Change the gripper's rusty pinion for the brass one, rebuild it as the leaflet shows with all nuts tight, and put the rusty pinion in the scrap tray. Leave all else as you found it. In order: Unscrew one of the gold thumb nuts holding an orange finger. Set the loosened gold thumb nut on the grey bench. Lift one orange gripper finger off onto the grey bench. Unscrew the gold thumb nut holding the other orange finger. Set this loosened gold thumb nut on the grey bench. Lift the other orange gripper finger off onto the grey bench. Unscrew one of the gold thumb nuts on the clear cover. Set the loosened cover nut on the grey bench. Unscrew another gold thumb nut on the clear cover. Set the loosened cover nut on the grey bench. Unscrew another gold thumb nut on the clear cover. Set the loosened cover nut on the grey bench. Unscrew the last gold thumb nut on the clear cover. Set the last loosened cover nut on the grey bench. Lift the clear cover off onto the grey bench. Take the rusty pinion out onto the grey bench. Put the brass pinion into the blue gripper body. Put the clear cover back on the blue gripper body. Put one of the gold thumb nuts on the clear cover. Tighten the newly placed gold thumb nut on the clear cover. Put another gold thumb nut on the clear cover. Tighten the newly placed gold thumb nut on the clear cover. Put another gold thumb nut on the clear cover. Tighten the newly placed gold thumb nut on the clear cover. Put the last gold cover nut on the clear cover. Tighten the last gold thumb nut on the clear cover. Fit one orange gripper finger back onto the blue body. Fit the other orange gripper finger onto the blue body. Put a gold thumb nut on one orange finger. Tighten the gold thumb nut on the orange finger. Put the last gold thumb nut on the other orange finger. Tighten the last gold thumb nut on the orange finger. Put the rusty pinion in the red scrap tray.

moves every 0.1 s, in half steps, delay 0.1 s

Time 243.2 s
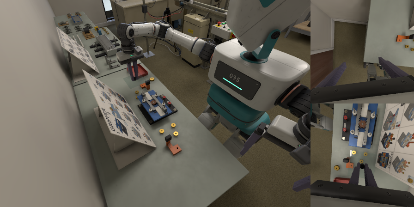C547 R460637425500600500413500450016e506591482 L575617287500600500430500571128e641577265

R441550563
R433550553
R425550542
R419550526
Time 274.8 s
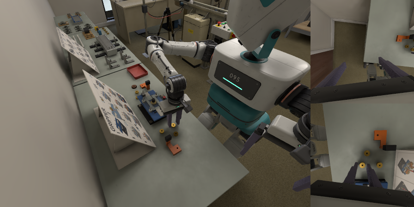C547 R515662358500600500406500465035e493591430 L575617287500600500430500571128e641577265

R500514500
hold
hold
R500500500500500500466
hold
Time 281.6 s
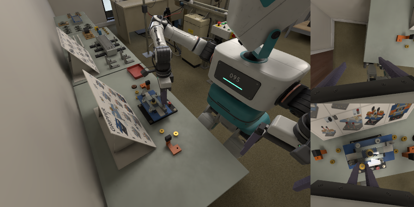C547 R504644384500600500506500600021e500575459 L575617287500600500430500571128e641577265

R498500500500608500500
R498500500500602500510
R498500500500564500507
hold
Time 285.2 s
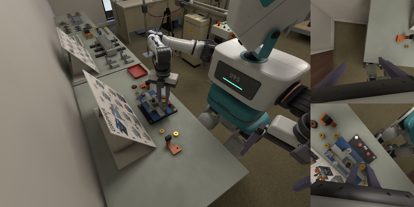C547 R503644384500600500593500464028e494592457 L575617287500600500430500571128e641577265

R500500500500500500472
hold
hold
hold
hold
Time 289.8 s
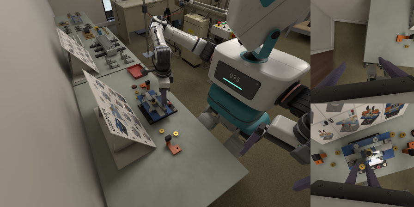C547 R504644384500600500473500596029e499578459 L575617287500600500430500571128e641577265

R500500500500382500500e494516498
R500500500500382500500
R500500498500384502500
R500500500500384502500e496512498
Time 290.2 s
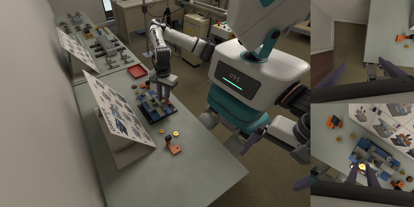C547 R504644383500600500404500529029e498582459 L575617287500600500430500571128e641577265

R500500500500382500500
R500500500500382500500
R500500500500384500500e496510498
R500500500500384502500
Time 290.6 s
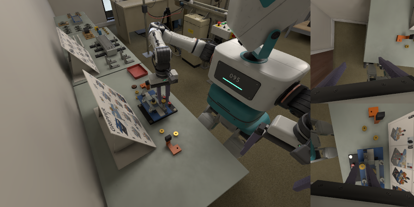C547 R504644383501600500411500454029e497585458 L575617287500600500430500571128e641577265

R500498500500382502500
R500500502500382500500e496514498
R500500500500384500500
R500500500500384500500
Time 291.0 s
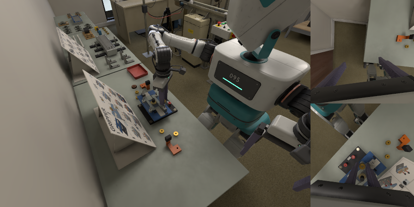C547 R504644384500600500480500402029e496588458 L575617287500600500430500571128e641577265

R500502500500382500500e496512498
R500500500500382500500
R500500500500384500500
R500500500500384500500e498508500
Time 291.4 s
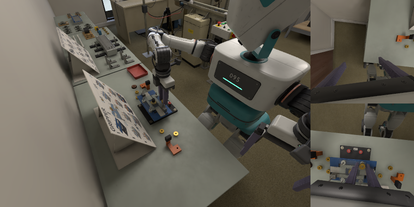C547 R504644384500600500564500423029e495591457 L575617287500600500430500571128e641577265

R500500500498410500500
R500500500500456500500
R500500500500488500500
hold
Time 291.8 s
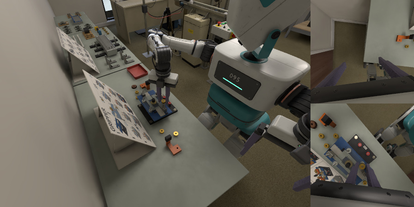C547 R504644384500600500594500465029e495591457 L575617287500600500430500571128e641577265

hold
R500500500500502500471
hold
hold
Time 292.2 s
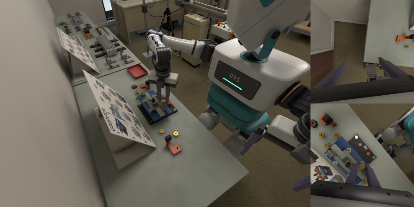C547 R504644384500600500594500465023e495591457 L575617287500600500430500571128e641577265

hold
hold
hold
R500500500500524500500
R500500500500568500500
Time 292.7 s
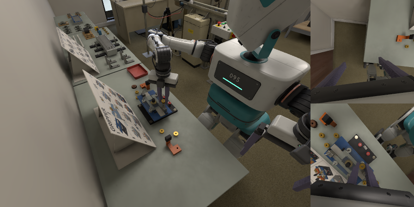C547 R504644384500600500591500458023e495591457 L575617287500600500430500571128e641577265

R500500500500598500500
R500500500500606500500e504484504
R500500500500608500500
R500500500500608500500
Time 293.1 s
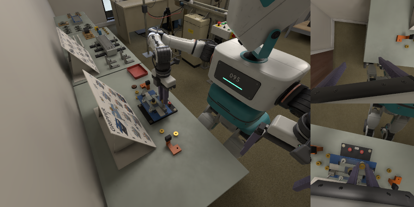C547 R504644384500600500536500407023e495589457 L575617287500600500430500571128e641577265

R500500500500608500500e504486502
R500500500500608500500
R500500500500608500500
R500500500500608500500e504488502
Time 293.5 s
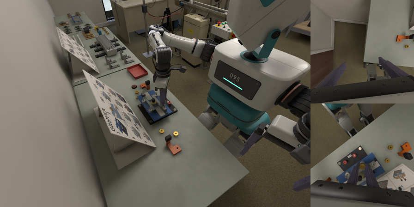C547 R504644384500600500447500415023e496587458 L575617287500600500430500571128e641577265

R500500500500608500500
R500500500500608500500e506482502
R500500500500608500500
R500500500500608500500
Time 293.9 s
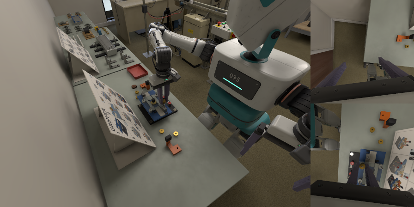C547 R504644384500600500404500471023e497583458 L575617287500600500430500571128e641577265

R500500500500608500500e504488502
R500500500500608500500
R500500500500608500500e506484502
R500500500500608500500
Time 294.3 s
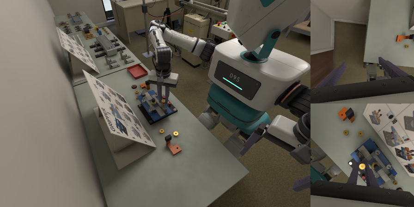C547 R504644384500600500413500550023e498580458 L575617287500600500430500571128e641577265

R500500500500608500500e508482502
R500500500498608500500
R500500500500608500500
R500500500500608500500e506484500
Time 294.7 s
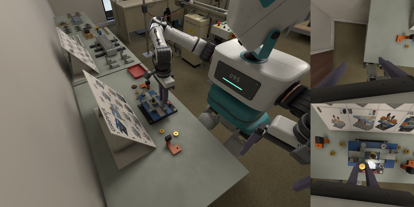C547 R504644384500600500477500597023e499577458 L575617287500600500430500571128e641578265

R500500500498608500500
R500500500500608500500e510478502
R500500500500608500500
R500500500500608500500
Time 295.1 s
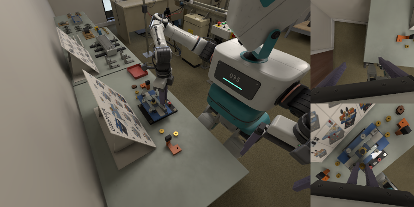C547 R504644384500600500556500583023e501573459 L575617287500600500430500571128e641577265

R500500500500582500510
R500500500500540500506
hold
hold
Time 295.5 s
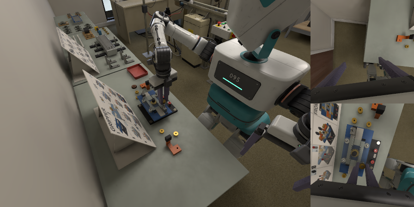C547 R504644384500600500583500556032e502572458 L575617287500600500430500571128e641577265

hold
hold
R500500500500474500500e500500502
R500500500500426500500
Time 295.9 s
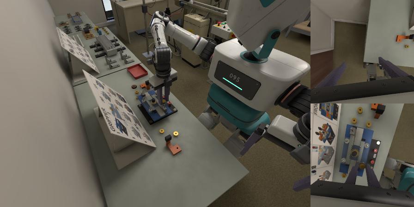C547 R504644384500600500578500563029e502572458 L575617287500600500430500571128e641577265

R500500500500394500500e492516502
R500500500500384500500
R500500500500384500500
R500500500500384500500e494514502
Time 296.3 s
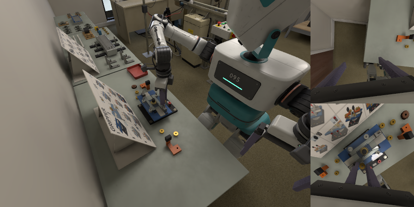C547 R504644383500600500495500600029e500576459 L575617287500600500430500571128e641577265

R500500500500384500500
R500500500500382500500
R500500500500382500500e492518500
R500500500500384500500
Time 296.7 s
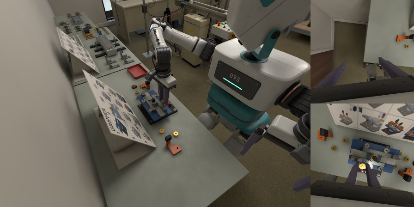C547 R504644384500600500426500567029e498580459 L575617287500600500430500571128e641577265

R500500500500384500500
R500502500500384502500e496512498
R500500500500384502500
R500500500500382500500
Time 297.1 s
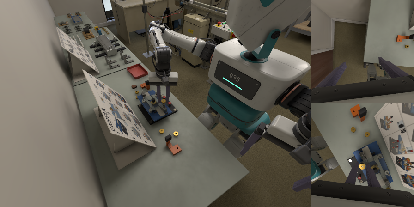C547 R504644384500600500401500486029e497583458 L575617287500600500430500571128e641577265

R500500500500382500500e496514498
R500500500500384500500
R500498500500384502500
R500500500500384500500e496510498
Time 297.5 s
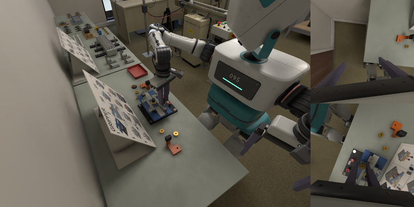C547 R504644383500600500449500414029e496587458 L575617287500600500430500571128e641578265

R500502500500384500500
R500500500500382500500
R500500500500382500500e496512498
R500500500500384500500
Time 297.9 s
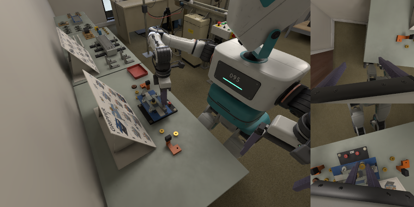C547 R504644384501600500534500406029e495589457 L575617287500600500430500571128e641577265

R500500500498384502500
R500500500498384500500e498512500
R500500500500410500500
R500500500500456500500
